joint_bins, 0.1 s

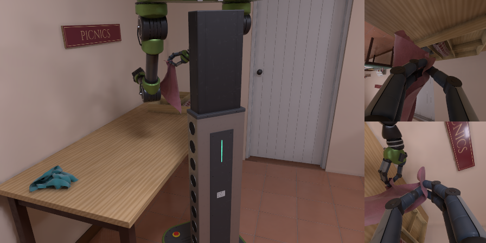R joints 0 23 113 39 -113 -13, 649 -56 475, 66 71 -25, 41 -6 91, 0, tips 0 -8 144, 12 3 146, -12 2 148. L joints -4 19 85 32 -46 -156, 698 36 279, 22 -75 -62, 97 22 8, 0, tips 0 5 146, 12 -4 147, -12 -5 148. Torso joints 788. Base. Camera -1192 591 726, 88 -34 -34, -38 -93 -3

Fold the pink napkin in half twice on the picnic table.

129 129 123 135 129 136 0 128 128 128 128 128 128 128 128 128 130 129 132 121 124 129 0 128 128 128 128 128 128 128 128 128 128 128 128 128
